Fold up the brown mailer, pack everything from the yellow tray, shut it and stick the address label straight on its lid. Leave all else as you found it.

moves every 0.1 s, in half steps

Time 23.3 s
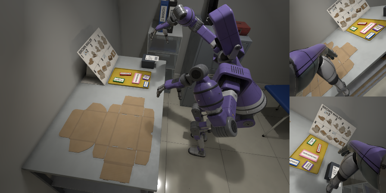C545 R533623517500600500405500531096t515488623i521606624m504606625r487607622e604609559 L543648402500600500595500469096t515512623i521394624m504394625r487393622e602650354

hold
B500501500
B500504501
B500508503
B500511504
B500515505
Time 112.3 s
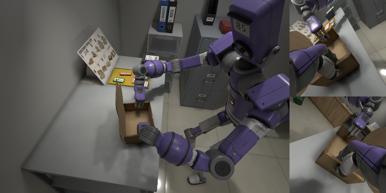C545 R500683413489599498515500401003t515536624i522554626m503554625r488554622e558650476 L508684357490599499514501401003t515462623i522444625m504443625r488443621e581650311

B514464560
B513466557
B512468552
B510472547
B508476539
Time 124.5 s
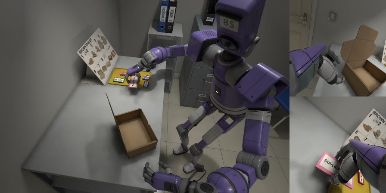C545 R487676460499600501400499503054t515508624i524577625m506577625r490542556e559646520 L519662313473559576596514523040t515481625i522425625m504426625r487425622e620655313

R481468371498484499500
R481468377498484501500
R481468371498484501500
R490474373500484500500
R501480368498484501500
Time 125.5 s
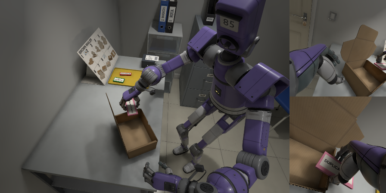C545 R489669394500600501404500474054t515508624i524577625m506577625r490543555e532656467 L519663313473559576596514523040t515481625i522425625m504426625r487425622e620655313

R531504378498484501500e493492411
R531504378498482501500e500488411 Le503496495
R532504378498482501500e495474417
R527502404500486500500e493470440
R515500453
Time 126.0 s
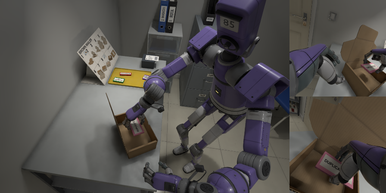C545 R496670366500600501408500461054t515508624i524577625m506577625r490543555e530651445 L519663313473559576596514523040t515481625i522425625m504426625r487425622e620654312

hold
hold
R499502502498500501500
hold
Rt499511500m500495499
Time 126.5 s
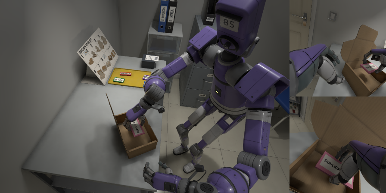C545 R496670365500600500408500461054t515508624i524577625m506577625r490543555e530651444 L519663313473559576596514523040t515481625i522425625m504426625r487425622e620654312

R500520500
R498556499
R498584499
R496592501
R499578502
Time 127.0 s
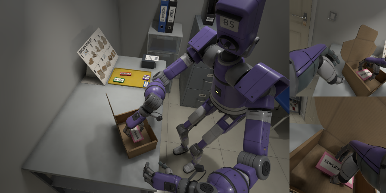C545 R495686365500600501408500461054t514508624i524576625m506577625r490543555e534656446 L519663313473559576596514523040t515481625i522425625m504426625r487425622e620655312

R499560504
R501538502t502511500e504508509
Re500500506
R500502500
hold
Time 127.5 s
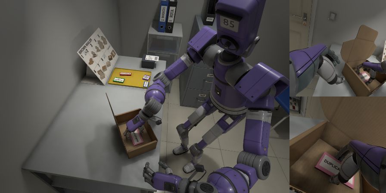C545 R495693366500600500408500461054t515508624i524577625m506577625r490543555e536659448 L519662313473559576596514523040t515481625i522425625m504426625r487425622e620654312

hold
Rt500505500i500497500m500497499
R501498502t499500500i500499500m500499500
R501496502t500499500i500501500m500501500
R501490502t500499500i500502500m500502500
R502454501t500498500i500503500m500503500
R502414501t500497500i500503500m500503500
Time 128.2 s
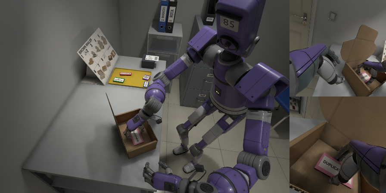C545 R496689366500600500408500461058t515506624i524579625m507579625r490543555e535658448 L519663313473559576596514523040t515481625i522425625m504426625r487425622e620654313

R502392506t500493500i500512500m500512500r500498505
R497396519500502500500t500489500i500516500m500516500r500498507
R484430558500510500500i500514500m500514500r500498508e475478529
R473470596501518498500t500497500r500499506e484494564
R467494614501522498500t501502500e494506582
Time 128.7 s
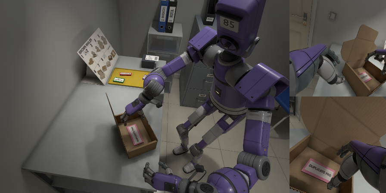C545 R493669377500600500406500467087t514494624i524596626m507596626r490540564e530652453 L519663313473559576596514523040t515481625i522425625m504426625r487425622e620655312

R467502618500524500500r500500502e502508586
R470504615500524500500t500501500e506506585
R470500617500524500500e508500587
R466500616502522499500
R462506617502520499500
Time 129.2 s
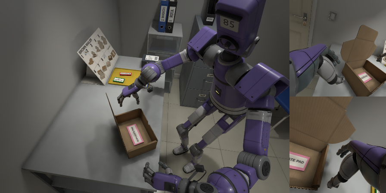C545 R485669408499600500401499487085t515497625i524596626m507596625r490540566e531653477 L519663313473559576596514523040t515481625i522425625m504426625r487425622e620654313

R462510615502516499500
R461512620501514502500
R461510620501514502500
R460508618500514500500e528472584
R461510613500514500500
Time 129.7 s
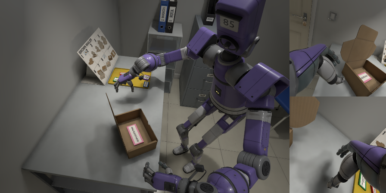C545 R475671438499600500400499501085t515497625i524596626m507596625r490540566e538649499 L519662313473559576596514523040t515481625i522425625m504426625r487425622e620654313

R460514616500514500500
R460516618502512499500
R462514617502512499500
R462514617501514502500
R462516617501514502500
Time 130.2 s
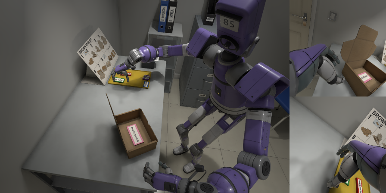C545 R465675469499600500401499512085t515497625i524596626m507596625r490540566e547642515 L519663313473559576596514523040t515481625i522425625m504426625r487425622e620654313

R462514615500514500500
R464512608500512500500e514470529
R478508568501508502500
hold
hold
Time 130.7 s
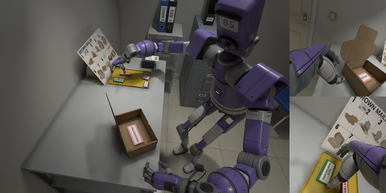C545 R458678490499600500402499521085t515497625i524596626m507596625r490540566e550636521 L519662313473559576596514523040t515481625i522425625m504426625r487425622e620655312

R499500498
R500506500t500497500i500504500m500504500
R499526502t500494500i500507500m500507500
R499548502
R499558502
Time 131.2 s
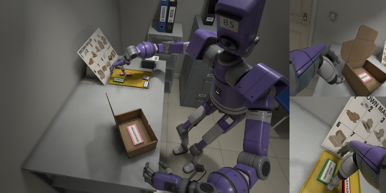C545 R458683490499600500402499521096t515491624i524603625m507602626r490540566e550638520 L519663313473559576596514523040t515481625i522425625m504426625r487425622e620655312

R497552503
R498544501
R502534499
R502520499t501499500
hold
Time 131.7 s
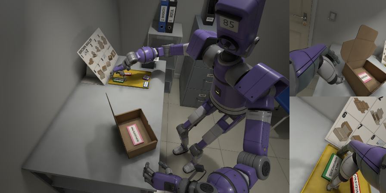C545 R458693490499600500402498521096t515491624i524603625m507603626r490540566e551643518 L519663313473559576596514523040t515481625i522425625m504426625r487425622e620655312

Rt500499500
hold
Rt499505501i499496501m500498500
Rt500507501i499494501m500496500
Ri500494500m500496500
Rt500504500m500495500
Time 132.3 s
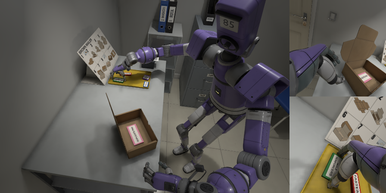C545 R458693491498600500402498521087t515496625i523597626m507600625r490540566e551643518 L519663313473559576596514523040t515481625i522425625m504426625r487425622e620655312

Rt500503500i500497500m500495500
Rt500503500i500495500m500495500
Rt500499500m500495500
Rt500501500i500501500m499500500
Rt500507501i500500501m500499500r500500499
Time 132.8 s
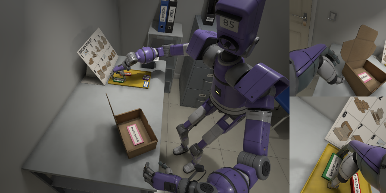C545 R458693491498600500402498521083t515496624i524594625m506594625r490540566e551643518 L519663313473559576596514523040t515481625i522425625m504426625r487425622e620655312

Rt500513502i500498501m500498500r500500497
Rt500510501i500495501
Rm500495500r500500497
Rr500500497
Ri499495500
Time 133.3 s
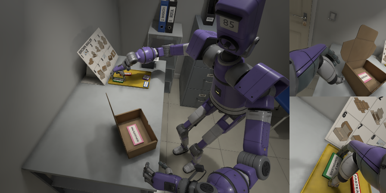C545 R458693491498600500402498521081t515500625i524595626m506595625r490540562e551643518 L519663313473559576596514523040t515481625i522425625m504426625r487425622e620655312

Rr500500497
R500496500
R498472501m500496500r500501497
R500446494
R516442457500494500500
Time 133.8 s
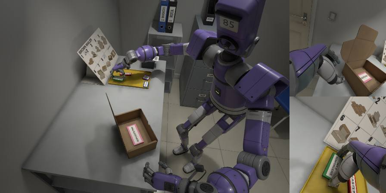C545 R458688490498600500402498521081t515499625i523595625m506595625r490541558e551641519 L519663313473559576596514523040t515481625i522425625m504426625r487425622e620655312

R532454417499490498500i500496501r500501499
R541466394499488498500
R543470388500486500500
R544474391500486500500r500501499
R546476391499486498500e476520463
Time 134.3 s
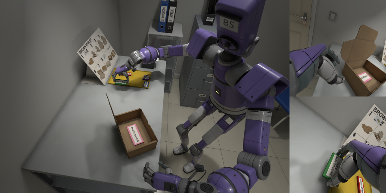C545 R468678465498600500401498510081t515499625i524595626m506595625r490542556e547644514 L519663313473559576596514523040t515481625i522425625m504426625r487425622e620655312

R545476393499486498500
R540474392499486498500
R539474389499486498500
R540472382499486498500
R537476381500486500500
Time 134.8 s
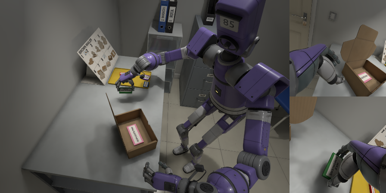C545 R478671436499600500400499498081t515499625i524595626m506595625r490543556e539650498 L519663313473559576596514523040t515481625i522425625m504426625r487425622e620654312

R533480382500486500500
R538486383499484498500
R540488384499482498500e473506412
R536492385500482500500e477500413
R530496385498482501500
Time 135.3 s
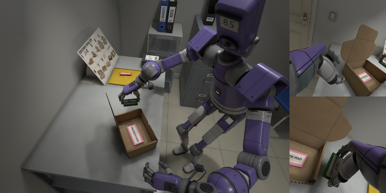C545 R488668405500600501401500483081t515499625i524595626m506595625r490543556e531653475 L519663313473559576596514523040t515481625i522425625m504426625r487425622e620655312

R527502381498482501500
R526504378499482498500
R526504384500482500500
R529504387498482501500
R531504387498482501500e495472425
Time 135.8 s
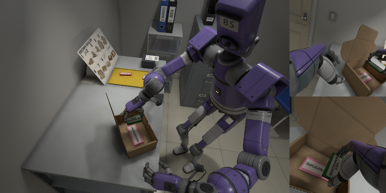C545 R495668375500600501405500468081t515499625i524595626m506595625r490543556e530652450 L519663313473559576596514523040t515481625i522425625m504426625r487425622e620654312

R530502393498484501500e493462432
R518502435498490501500
R508502475
hold
hold
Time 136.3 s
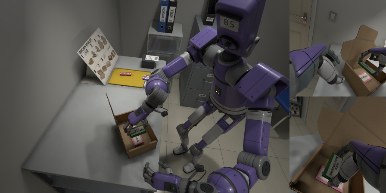C545 R499669360500600500408500460081t515499625i524595626m506595625r490543556e529647440 L519663313473559576596514523040t515481625i522425625m504426625r487425622e620654313

hold
hold
R499534498
R499570498
R501588498
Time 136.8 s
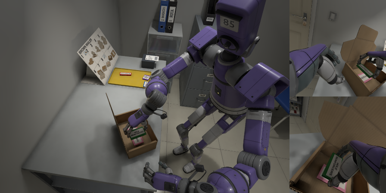C545 R499676360500600500408500460081t515499625i524595626m506595625r490543556e531650442 L519663313473559576596514523040t515481625i522425625m504426625r487425622e620654313

R503580497
R504562499
R502540499
R500520500
R500508500
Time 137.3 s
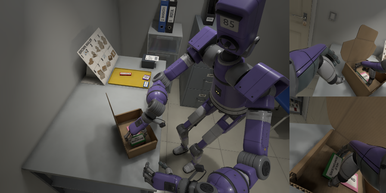C545 R499690359500600500408500460081t515499625i524595626m506595625r490543556e535656443 L519663313473559576596514523040t515481625i522425625m504426625r487425622e620654313

hold
hold
Rt500504500i500498500m500498500
R500500500t500499500i500499500m500499500
Ri500501500m500501500
Rt500499500i500502500m500502500
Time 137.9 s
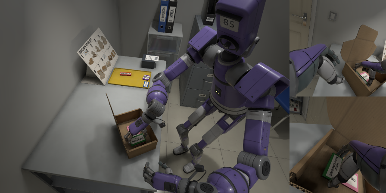C545 R499690359500600500408500460084t515497624i524596626m506596625r490543556e535656443 L519663313473559576596514523040t515481625i522425625m504426625r487425622e620654313

Rt500499500i500503500m500503500
Rt500498500i500503500m500503500
Rt500495500i500504500m500506500r500499504
Rt500495500i500504500r500498506
Rr500498508
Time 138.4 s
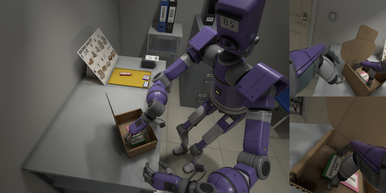C545 R499690359500600500408500460095t515492624i524602625m506602625r490541560e535656443 L519663313473559576596514523040t515481625i522425625m504426625r487425622e620654313

hold
Rr500500504
R500498500r500500502
R500474500e487486497
R498432501e478470493
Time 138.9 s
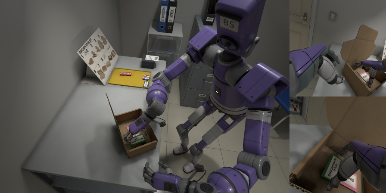C545 R499686359500600500408500461096t515491624i524602625m506603625r490540566e534655443 L519663313473559576596514523040t515481625i522425625m504426625r487425622e620655312

R496406509502498499500
R494402526502494499500
R486430557500488500500
R470468590500480500500
R459492612500474500500
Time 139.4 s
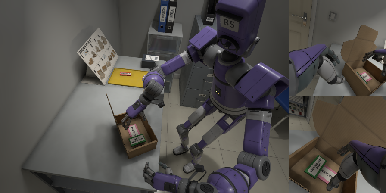C545 R495669373499600500413499451096t515491624i524602625m506603625r490540566e528649452 L519663313473559576596514523040t515481625i522425625m504426625r487425622e620654313

R460500618500472500500e490494629
R461498620500472500500
R461498622499472498500
R465500621499474498500
R478504621500476500500
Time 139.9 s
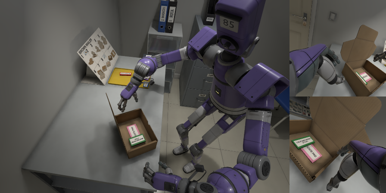C545 R486669404499600499428499431096t515491624i524602625m506603625r490540566e529646485 L519663313473559576596514523040t515481625i522425625m504426625r487425622e620655312

R495508623500478500500
R514510625500480500500
R526512625502482499500
R534510623502484499500
R536508615499486498500e569402608
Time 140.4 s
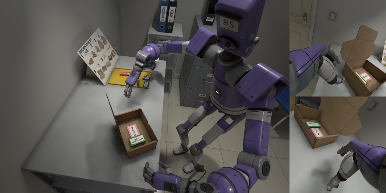C545 R491671436498600499441499420096t515491624i524602625m506603625r490540566e544635516 L519663313473559576596514523040t515481625i522425625m504426625r487425622e620655312

R535510613499486498500e568372594
R538514614499484498500
R541516619499482498500e554314542
R532512609499488498500e546350517
R519508590500492500500
